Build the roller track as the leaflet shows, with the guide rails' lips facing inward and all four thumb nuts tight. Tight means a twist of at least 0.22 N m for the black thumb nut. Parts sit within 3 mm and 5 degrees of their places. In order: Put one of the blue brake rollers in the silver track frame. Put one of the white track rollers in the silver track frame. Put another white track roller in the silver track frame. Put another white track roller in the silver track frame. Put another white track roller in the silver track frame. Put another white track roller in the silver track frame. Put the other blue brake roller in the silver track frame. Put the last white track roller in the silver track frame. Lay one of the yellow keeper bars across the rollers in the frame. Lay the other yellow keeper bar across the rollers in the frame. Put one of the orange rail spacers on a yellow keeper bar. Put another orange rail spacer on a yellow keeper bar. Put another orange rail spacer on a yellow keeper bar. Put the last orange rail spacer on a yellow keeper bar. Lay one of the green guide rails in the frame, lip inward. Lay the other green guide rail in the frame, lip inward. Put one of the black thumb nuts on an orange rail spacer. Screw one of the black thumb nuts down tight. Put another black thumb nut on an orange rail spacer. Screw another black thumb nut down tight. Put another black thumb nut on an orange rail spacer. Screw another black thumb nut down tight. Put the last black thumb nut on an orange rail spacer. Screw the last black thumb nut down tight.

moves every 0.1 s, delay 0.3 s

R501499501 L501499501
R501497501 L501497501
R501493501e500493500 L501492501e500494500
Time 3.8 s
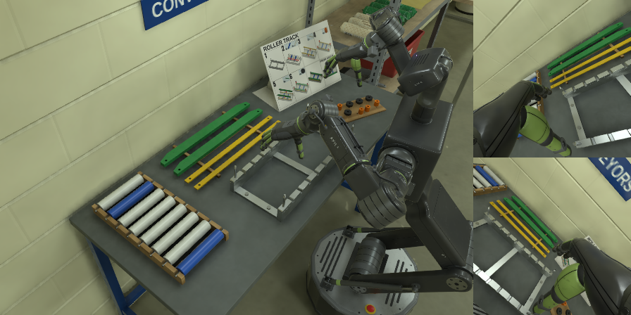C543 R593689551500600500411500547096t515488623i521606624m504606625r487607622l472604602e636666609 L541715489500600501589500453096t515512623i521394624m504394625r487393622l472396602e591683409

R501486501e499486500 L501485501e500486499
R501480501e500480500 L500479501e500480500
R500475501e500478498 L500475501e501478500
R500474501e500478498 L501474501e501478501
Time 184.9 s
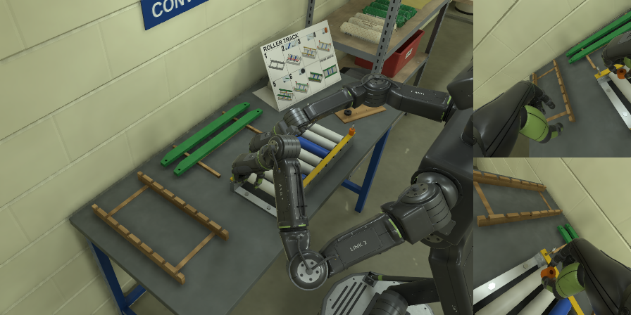C543 R524745504500600500401500514007t517531624i517560625m506545562r490543556l478542551e618689535 L514716455500600500588500452017t515476625i515431626m506457574r490460566l479461560e548711382

R502499501
R503500501
hold
hold
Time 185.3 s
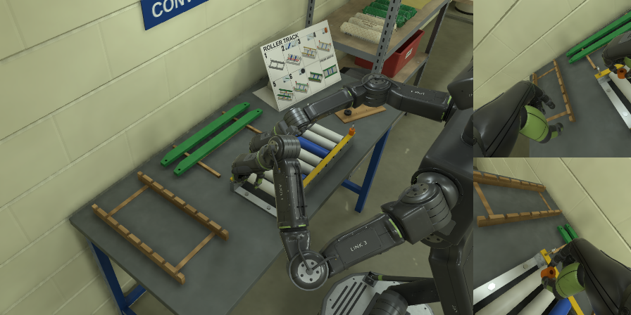C543 R524745504500600500401499514007t517530624i517560625m506545562r490543556l478542551e618689535 L513716455501600500588500452017t515476625i515431626m506457574r490460566l479461560e549711382

R502498500
hold
B503501500
B513506500
B525512500
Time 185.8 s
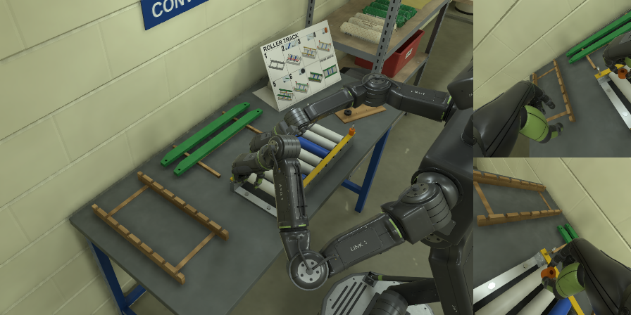C543 R524745504500600500401499514007t517530624i517560625m506545562r490543556l478542551e618689535 L513716455500600500588500452017t515476625i515431626m506457574r490460566l479461560e549711382

B535516500
B538517500
B534515500
B525511500
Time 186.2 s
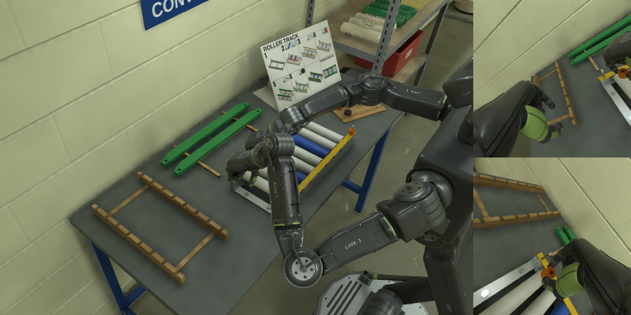C543 R513745507499600500401499514007t517530624i517560625m506545562r490543556l478542551e608689537 L502716458500600500588500452017t515476625i515431626m506457574r490460566l479461560e539711385

B512506500
hold
hold
R503498500500500500500
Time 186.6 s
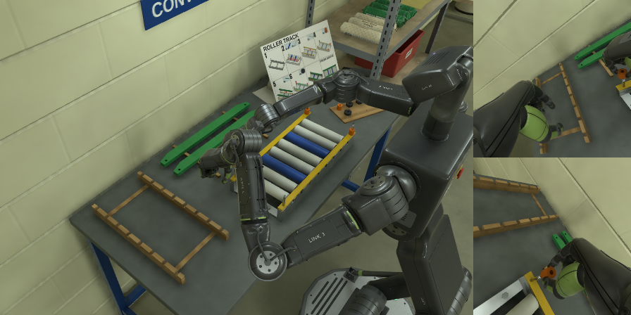C543 R502746509500600500401500514007t517530624i517560625m506545562r490543556l478542551e596689541 L491716461501600500588499452017t515476625i515431626m506457574r490460566l479461560e527710387

hold
hold
hold
hold
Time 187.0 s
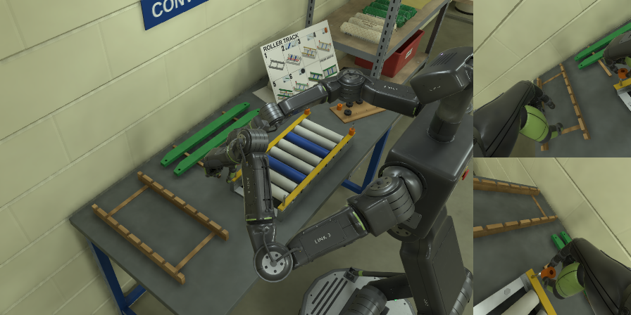C543 R503745509500600500401500514007t517530624i517560625m506545562r490543556l478542551e597689540 L492716460500600500588500452017t515476625i515431626m506457574r490460566l479461560e527711387

hold
hold
R502502498
R501505497501500501500e499509497
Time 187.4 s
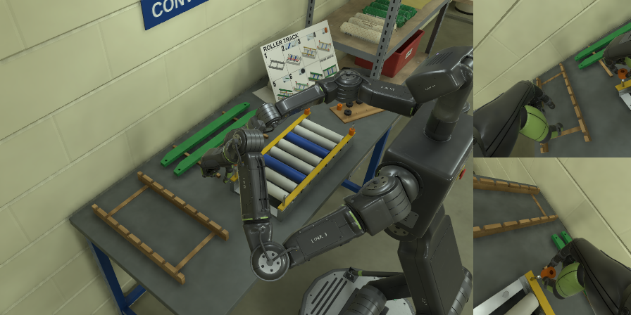C543 R503745509500600500401500514007t517530624i517560625m506545562r490543556l478542551e596689541 L492716460500600500588500452017t515476625i515431626m506457574r490460566l479461560e527711387

R501506498e499513497
R501505500e499511497
R502504501
R503504500
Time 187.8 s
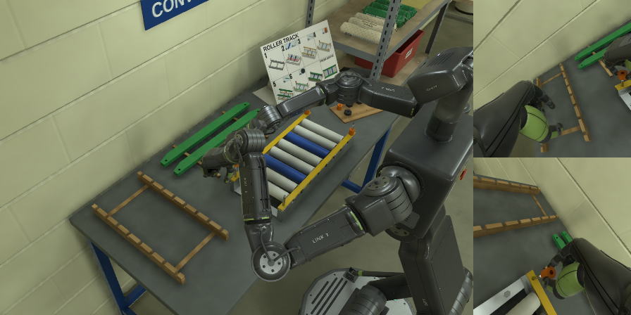C543 R503747508499600501401499514007t517530624i517560625m506545562r490543556l478542551e596692540 L492716460501600500588500452017t515476625i515431626m506457574r490460566l479461560e527711387

R502502500
hold
hold
hold
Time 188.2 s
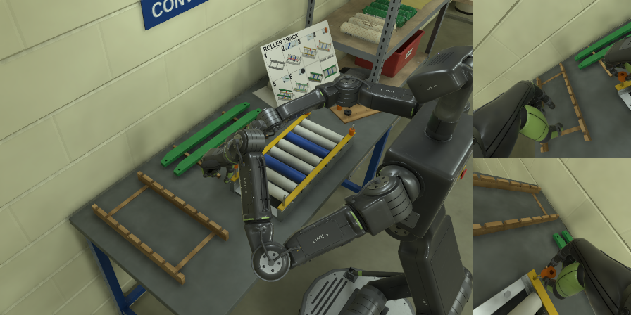C543 R503749508499600501401499514007t516531624i517561625m506545562r490543556l478542551e597694540 L492716460500600500588500452017t515476625i515431626m506457574r490460566l479461560e527710387

R502507500
R502515500
R502520499
R503521500
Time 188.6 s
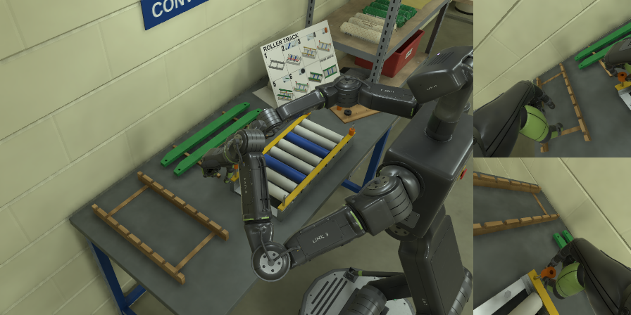C543 R503751508499600501401499514007t516531624i517561625m506545562r490543556l478542551e596694540 L492716460500600500588500452017t515476625i515431626m506457574r490460566l479461560e527710387

R503518500
R502514500e500514495
R502508499e499511495
Re500506497
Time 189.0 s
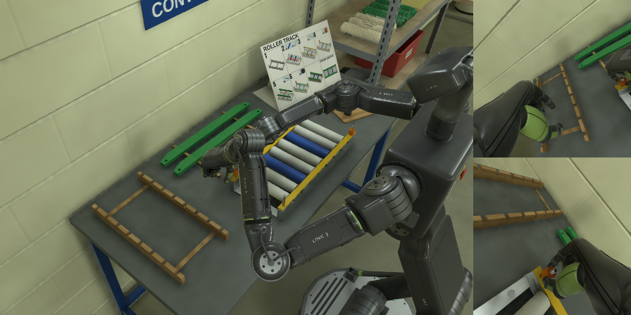C543 R503760508499600501401499514007t516531624i516561625m506545562r490543556l478542551e597699539 L492716460501600500588500452017t515476625i515431626m506457574r490460566l479461560e527710387

hold
hold
Rt501514496i502485495
Rt500505499i500495499
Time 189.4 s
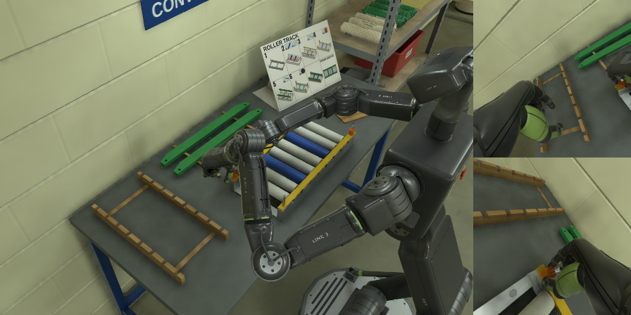C543 R503761508499600501401499514007t516531624i516561625m506545562r490543556l478542551e597702538 L492716460500600500588500452017t515476625i515431626m506457574r490460566l479461560e527711387

Rt500499500i500501500
Rt500497500i500503500
Rt500495500i500504500
Rt500493500i500508499m500499505r500498503l500500503
Rt499496500i499506499m500498509r500497504l500499503
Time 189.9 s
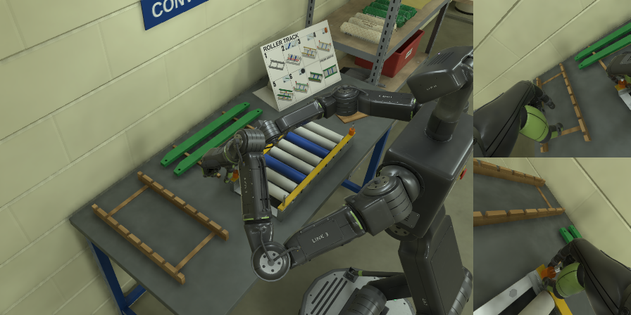C543 R503761508499600501401499514010t516529624i516563626m506546562r490543556l478542551e597702538 L492716460500600500588500452017t515476625i515431626m506457574r490460566l479461560e527711387

Ri499504500m500497510r500498507l501498506
R502499499m500500511
R501490499m500502509r500500504l500500503
R501476499i500499500m500502508l500500502
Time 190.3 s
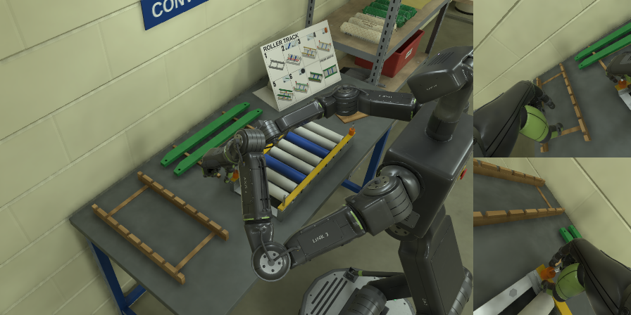C543 R503761509499600501401499515018t515524624i516570625m506543567r490541560l478541554e597702538 L492716460500600500588500452017t515476625i515431626m506457574r490460566l479461560e527711387

R501464499r500500502
R504458503m500500499
R516462515500503500500m500499498l501500501
R529470529500506500500m500499498
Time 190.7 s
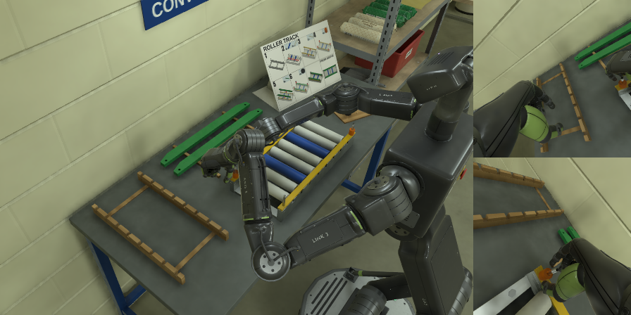C543 R503755508499600501401499514019t515523624i515571625m506544579r490540565l478540558e597697540 L492716460501600500588500452017t515476625i515431626m506457574r490460566l479461560e527711387

R539484540500508500500m500499498
R544495544499509499500
R546501545499510499500m500500498
R546502545500510499500
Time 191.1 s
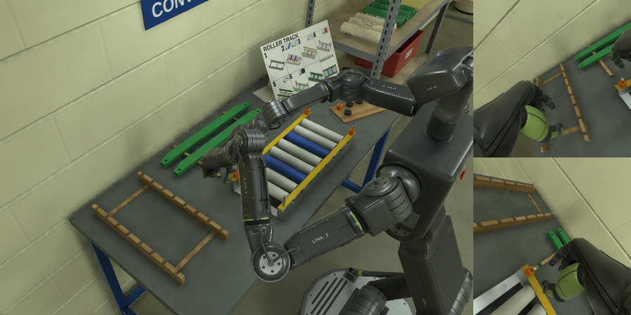C543 R511741516498600501402498520018t515524624i515570625m506544577r490540566l479539559e605690552 L492716460501600500588500452017t515476625i515431626m506457574r490460566l479461560e527711387

R545503544500509499500m500500499
R546504545500509499500
R546505545500509500500
R545504544500509500500
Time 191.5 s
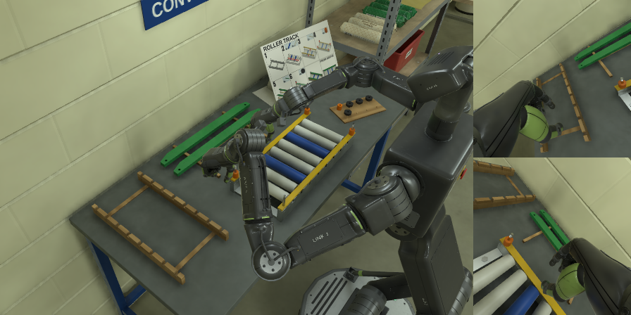C543 R529741536499600501406499534018t515524624i515570625m506543575r490540566l479539559e622690568 L492716460500600500588500452017t515476625i515431626m506457574r490460566l479461560e527711387

R545504544500510499500
R545504543500510499500
R545505544500509499500
R545504544499509500500
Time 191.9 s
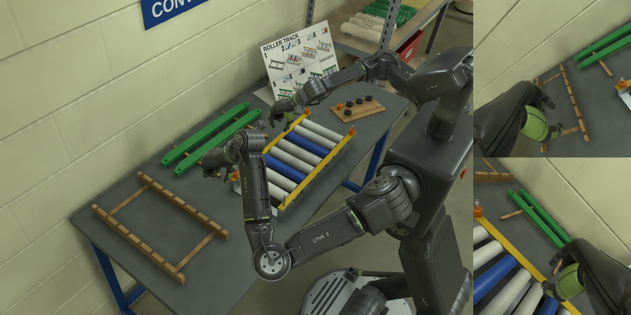C543 R548743555499600501411499546018t515524624i515570625m506543575r490540566l479539559e643690577 L492716460500600500588500452017t515476625i515431626m506457574r490460566l479461560e527711387

R544503543499509500500
R544503544500509499500
R543504544500509499500
R543504545500510500500
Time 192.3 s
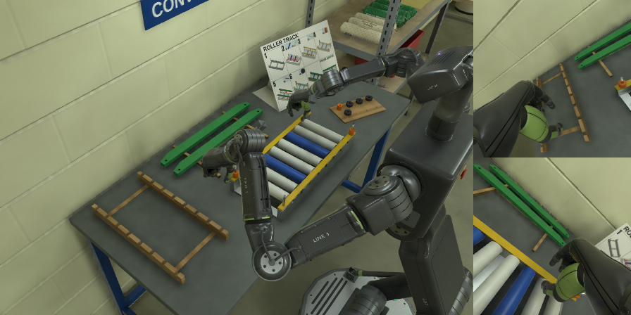C543 R567745575499600500419499559018t515524624i515570625m506543575r490540566l479539559e664691581 L492716460500600500588500452017t515476625i515431626m506457574r490460566l479461560e527711387

R543504544500509500500
R544503543500509500500
R545503544500509500500
R545504544500510500500
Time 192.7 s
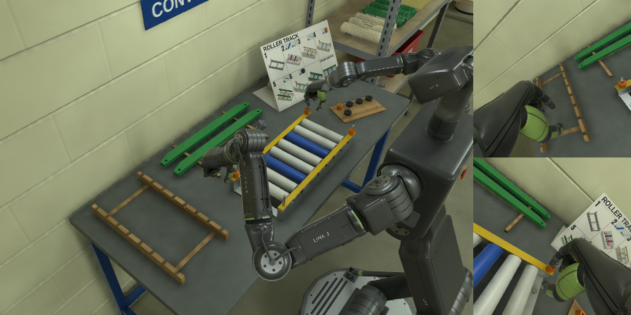C543 R587748597500600500429500570018t515524624i515570625m506543575r490540566l479539559e682691579 L492716460500600500588500452017t515476625i515431626m506457574r490460566l479461560e527711387

R544507542500510500500
R543511541500510500500
R538522536501508500500
R531531529501506500500
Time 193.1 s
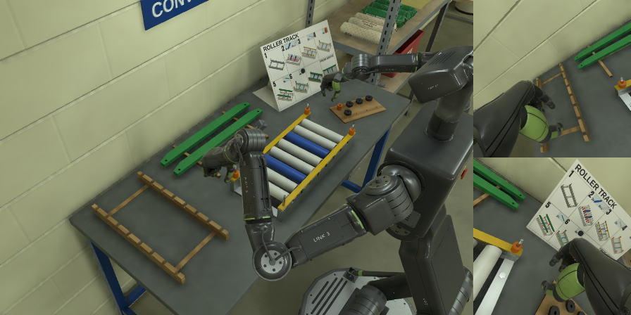C543 R606750616500600499440500580018t515524624i515570625m506543575r490540566l479539559e694690575 L492716461500600500588500452017t515476625i515431626m506457574r490460566l479461560e527711387

R519534517
R508530507
R502518501
R500505499
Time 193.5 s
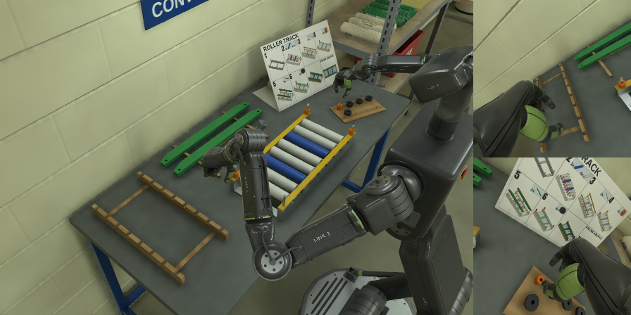C543 R619762629500600500447500585018t515524624i515570625m506543575r490540566l479539559e697692574 L492716461500600500588500452017t515476625i515431626m506457574r490460566l479461560e527711387

hold
R500499498500501500500
hold
hold
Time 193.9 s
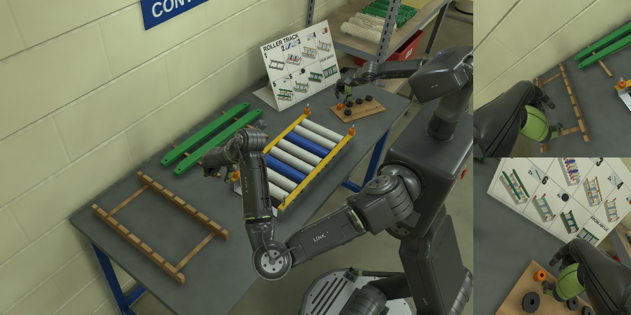C543 R619767630500600500447500585018t515524624i515570625m506543575r490540566l479539559e696693574 L492716461500600500588500452017t515476625i515431626m506457574r490460566l479461560e527711387

R500498499
hold
R499498498
R499497498
hold
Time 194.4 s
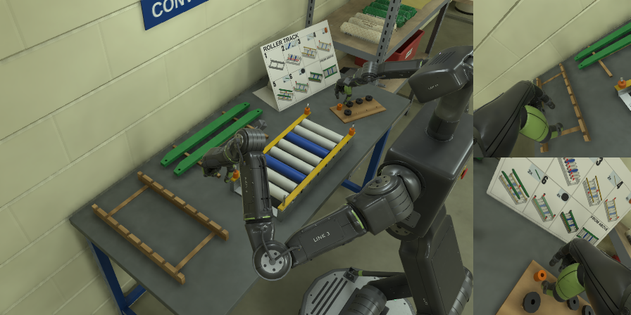C543 R619767630500600500448500585018t515524624i515570625m506543575r490540566l479539559e696693574 L492716461500600500588500452017t515476625i515431626m506457574r490460566l479461560e527711387

R500498499
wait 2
R501505499500508500500
R501511499500516500500e490502504
R501514499501513500500
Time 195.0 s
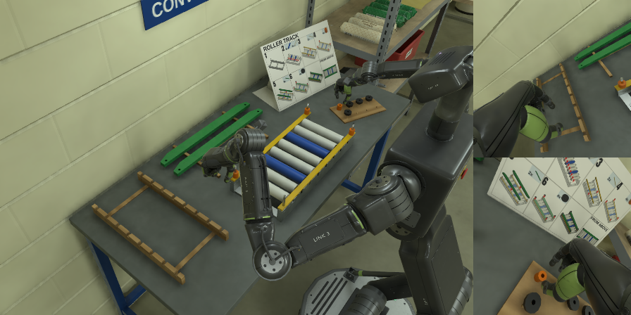C543 R619767630500600500448500585018t515524624i515570625m506543575r490540566l479539559e696693574 L492716461500600500588500452017t515476625i515431626m506457574r490460566l479461560e527711387

R500513500501506500500
R501514499
R501511499
R501507499
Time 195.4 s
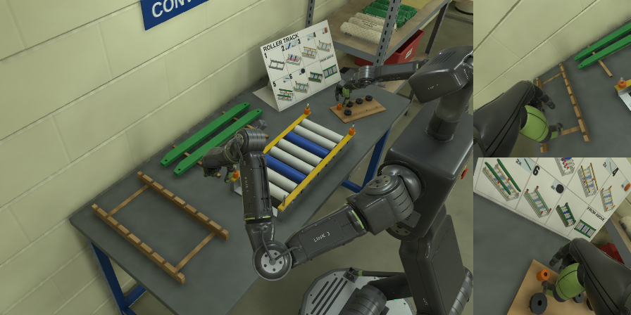C543 R619773630500600500463500593018t515524624i515570625m506543575r490540566l479539559e693695576 L492716461500600500588500452017t515476625i515431626m506457574r490460566l479461560e527711387

hold
hold
hold
Rt500504500i500495500
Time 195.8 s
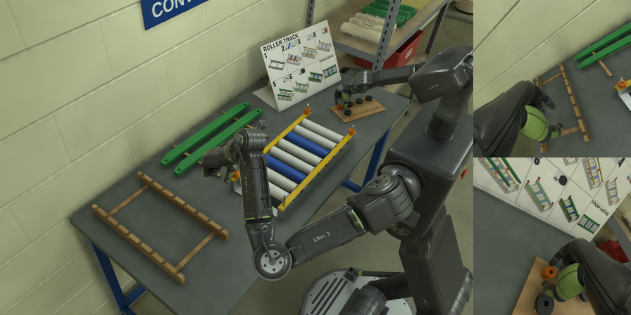C543 R619777630500600500463500593018t515524624i515570625m506543575r490540566l479539559e691696576 L492716461500600500588500452017t515476625i515431626m506457574r490460566l479461560e527711387

hold
Ri500495500
Rt500503500i500495500
Rt500503500i500495500
Ri500495500
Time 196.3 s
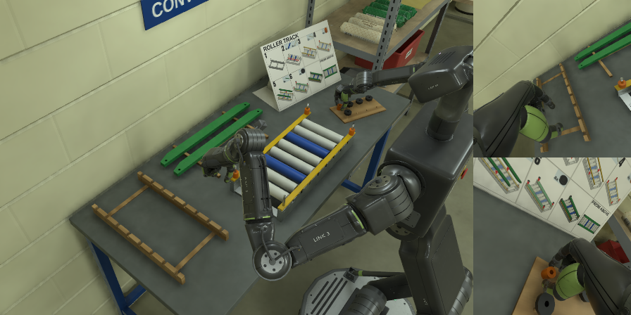C543 R619777630500600500463500593012t515527624i516565626m506543575r490540566l479539559e692696576 L492716461500600500588500452017t515476625i515431626m506457574r490460566l479461560e527711387

Rt500499500i500498499
Rt500507498i501492497m500500498r500500499l500500499
Rt501515496i502485495m500500497r500500497l500500497
Rt502520494i503482494m500500497
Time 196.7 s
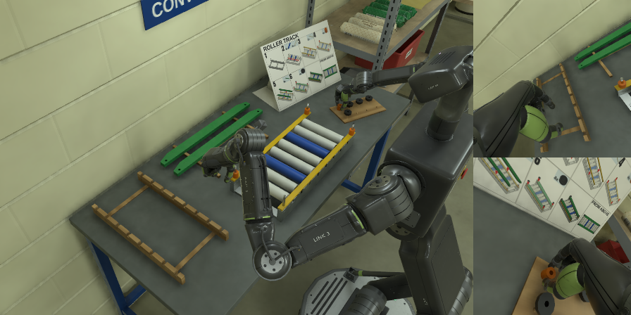C543 R619776630500600500463500593010t515528624i515562626m506543575r490540566l479539559e692696576 L492716461500600500588500452017t515476625i515431626m506457574r490460566l479461560e527711387

Rm500500497r500500497l501500497
Rt502520494i503482493m500500497r500500497
Rm500500497l501501498
Rm500500497r500500497l500500498
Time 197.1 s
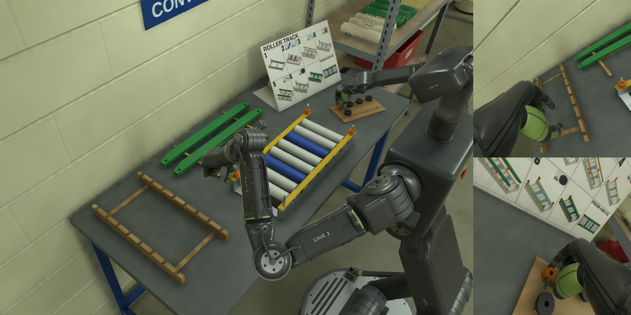C543 R619777630500600500463500593007t515530624i516560625m507544571r490540562l479540556e692696576 L492716461500600500588500452017t515476625i515431626m506457574r490460566l479461560e527711387

R500491499m500500497l500500498
R501478499m500500497r500501497l500500498
R498466494
R493460483500498500500m500500497r500501498l500501498
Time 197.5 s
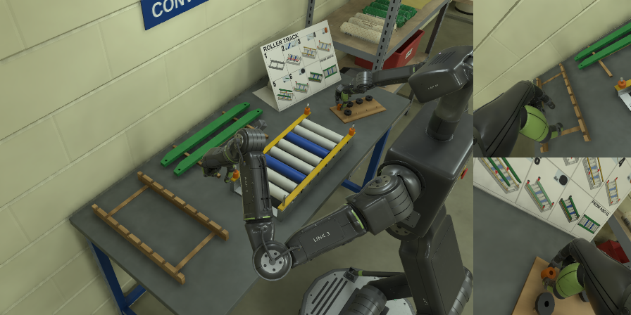C543 R619776630500600500463500593007t515530624i516560625m507544567r490540559l479540554e692696576 L492716461500600500588500452017t515476625i515431626m506457574r490460566l479461560e527711387

R485462469500495500500
R478473455500492499500
R473483447500491499500m500501499r500501499l500501499
R472489445499491500500
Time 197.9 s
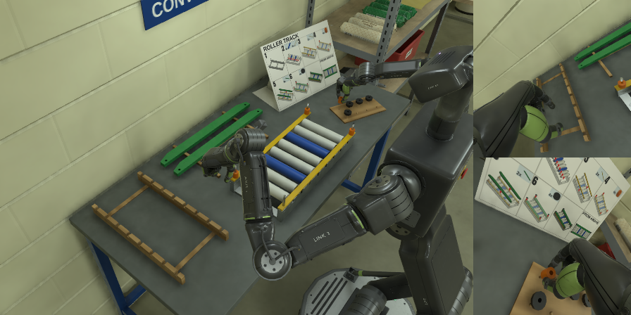C543 R615759620499600501458499591007t515530624i516560625m507544564r490541557l478541551e696692574 L492716461500600500588500452017t515476625i515431626m506457574r490460566l479461560e527711387

R471491444499491500500
R471492443499491500500e481499508
R472493444500491500500
R473492443500490500500
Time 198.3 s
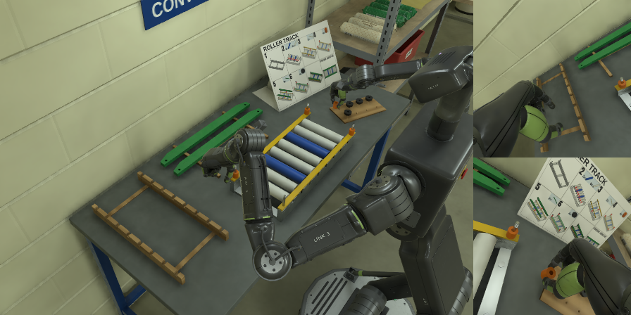C543 R604755600500600500448500585007t515530624i516560625m507545563r490542556l478542551e693692575 L492716461500600500588500452017t515476625i515431626m506457574r490460566l479461560e527711387

R473492443499490500500
R472492443499491500500
R472492443500491500500
R472492443500491500500
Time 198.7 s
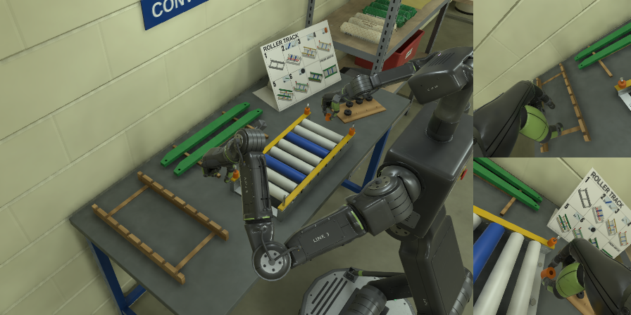C543 R591751572500600500435500576007t515530624i516560625m507545563r490542556l478542551e682693579 L492716460500600500588500452017t515476625i515431626m506457574r490460566l479461560e527711387

R473492444500491500500
R473492444500491500500
R473492444499491500500
R473492444499491500500
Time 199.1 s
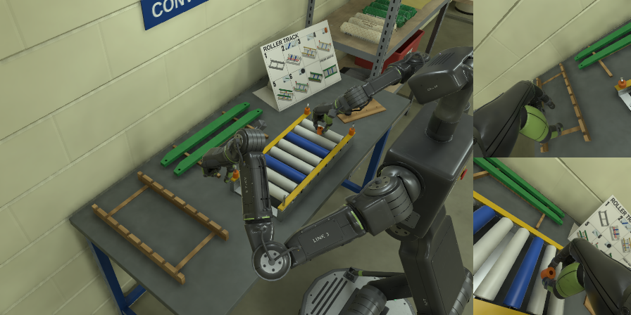C543 R579748548500600501426499567007t515530624i516560625m507545563r490542556l478542551e661695580 L492716460500600500588500452017t515476625i515431626m506457574r490460566l479461560e527711387

R473492444500490500500
R472491444500490500500
R472491444499491500500
R473491444499491500500
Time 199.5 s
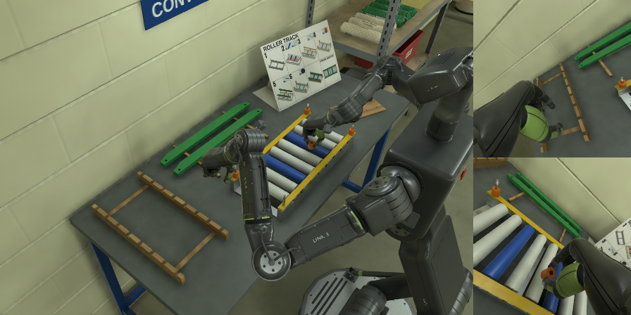C543 R567745523500600500417500555007t515530624i516560625m507545563r490542556l478542551e635696574 L492716460500600500588500452017t515476625i515431626m506457574r490460566l479461560e527711387

R474491444500491501500
R474492445500491501500
R474494445500490501500
R475496445500490501500
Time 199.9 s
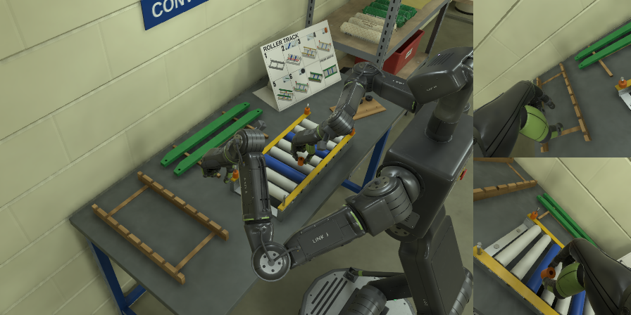C543 R555742499500600500410500544007t515530624i516560625m507545563r490542556l478542551e612695560 L492716460500600500588500452017t515476625i515431626m506457574r490460566l479461560e527711387

R479502455499492500500
R487511472499495500500
R495512487
R500506497
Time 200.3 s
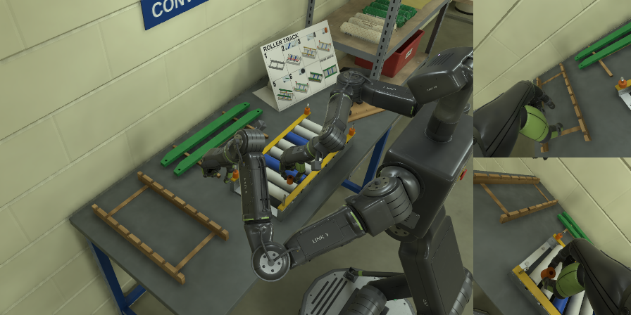C543 R545742477501600500405501532007t515530624i516560625m507545563r490542556l478542551e598694542 L492716460500600500588500452017t515476625i515431626m506457574r490460566l479461560e527711387

hold
hold
hold
hold
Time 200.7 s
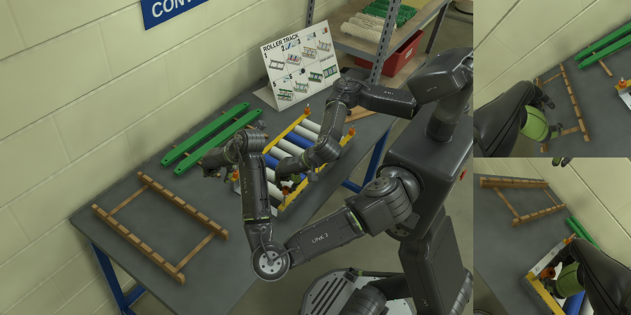C543 R544745475500600500405500531007t515530624i516560625m507545563r490542556l478542551e596695540 L492716460500600500588500452017t515476625i515431626m506457574r490460566l479461560e527711388

hold
R502500501
hold
hold
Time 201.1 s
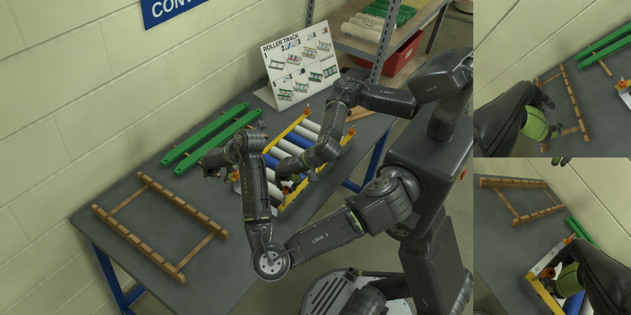C543 R544745475500600500405500531007t515530624i516560625m507545563r490542556l478542551e596695540 L492716460500600500588500452017t515476625i515431626m506457574r490460566l479461560e527711388

hold
R502502500
R501506500
R501506500
R501504499
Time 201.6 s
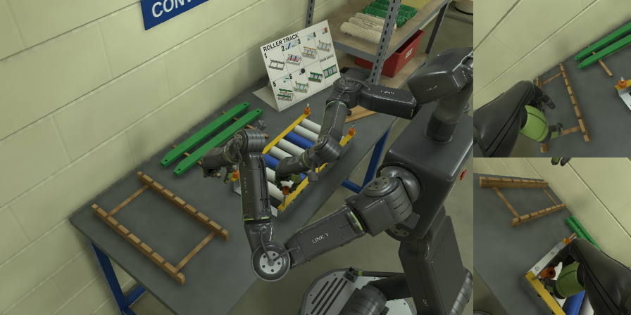C543 R544746476500600500405500531007t515530624i516560625m507545563r490542556l478542551e597696540 L492716460500600500588500452017t515476625i515431626m506457574r490460566l479461560e527711388

R501504500
R501505500
hold
R502500500
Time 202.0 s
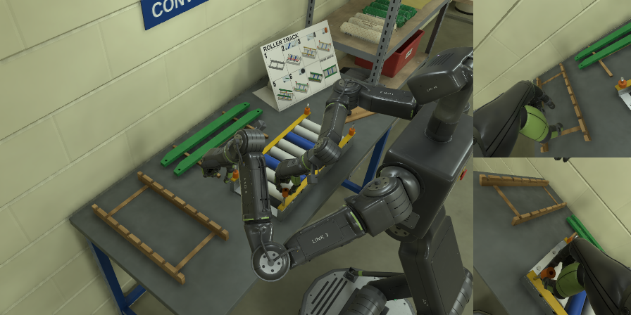C543 R544748475500600499405500531007t515530624i516560625m507545563r490542556l478542551e597697539 L492716460500600500588500452017t515476625i515431626m506457574r490460566l479461560e527711388

R502499500
hold
R502500500
R502507500e501509498
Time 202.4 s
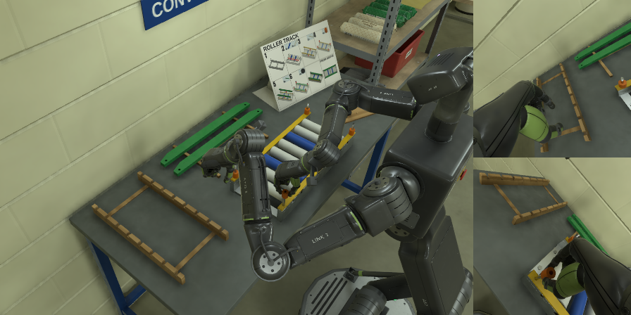C543 R544750475500600500405500531007t515530624i516560625m507545563r490542556l478542551e597698539 L492716460500600500588500452017t515476625i515431626m506457574r490460566l479461560e527711388

R502514500t500519493r499501500e503519498
R502519500e504525497
R502520500e504523497
R501517500e505521497
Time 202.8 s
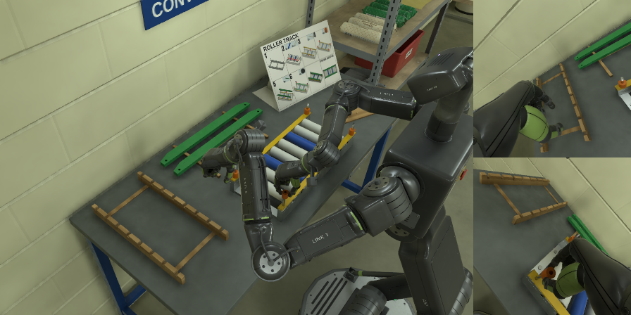C543 R544752475500600500405500531007t515530624i516560625m507545563r490542556l478542551e597701539 L492716460500600500588500452017t515476625i515431626m506457574r490460566l479461560e527710387

R501514500e505521496
R502508501t503518494e504515497
R502502501
hold
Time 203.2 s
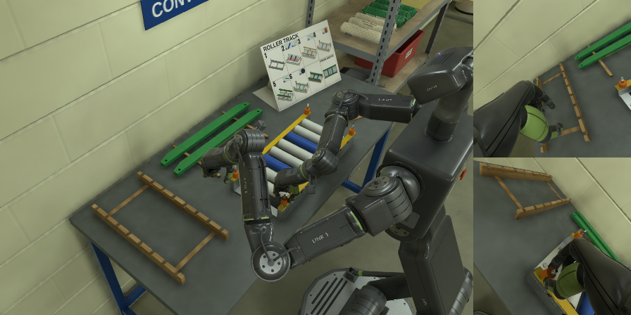C543 R544761475500600500405501531007t514531623i515561625m507545563r490543556l478542551e600711538 L492716460500600500588500452017t515476625i515431626m506457574r490460566l479461560e527711387

hold
hold
Lt500503500i500494501m500500504
Lt500514502i502485502m499496521
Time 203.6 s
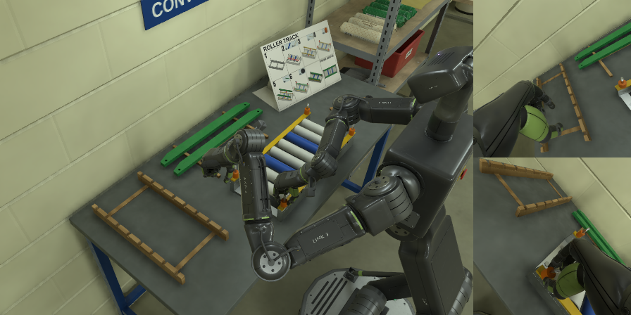C543 R544761476500600500405500531007t515531624i515560625m507545563r490543556l478542551e600713538 L492716460500600500588500452017t515476625i515431626m506457574r490460566l479461560e527711387

Lt500527500i505472500m498475542
Lt500530498i504474498m499451544
Lt500522497i506480497m501444527
Lm502465507
Lm502482500
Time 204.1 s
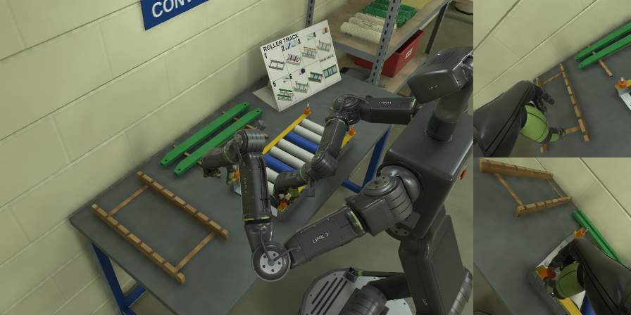C543 R544761476500600499405500531007t515531624i515560625m507545563r490543556l478542551e600712538 L492716460500600500588500452068t515501625i519404626m504433618r490460566l479461560e527711387

hold
Rt501514496i502486495 Lt500495501i500508501m500507500
Rt501505499i501495499 Lt500489501i500515501m500511499
Rt500499500i500501500 Lt500485501i500514501m500511500
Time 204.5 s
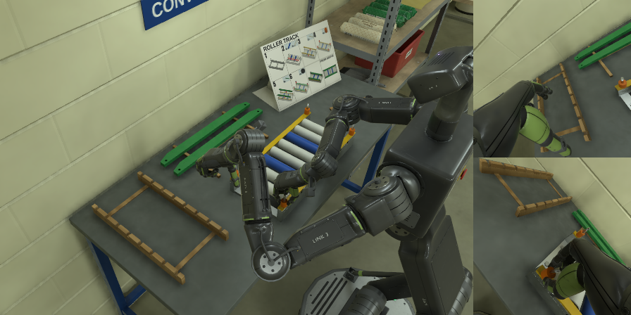C543 R544761476500600500405500531007t515531624i515560625m507545563r490543556l478542551e600712538 L492716460500600500588500452096t515512623i523394624m506395626r490460566l479461560e527711387

Rt500497500i500503500 Lt500487500i500511500m500512500
Rt500495500i500504500 Lt500488500i500511500m500512500
Rt500493500i500509499m500498504r500499502l500498504 Lt500494500i500509500m500511500
Rt500496501i499507500m500497506r500498506l500499503 Lt500495500i500504500m500505500
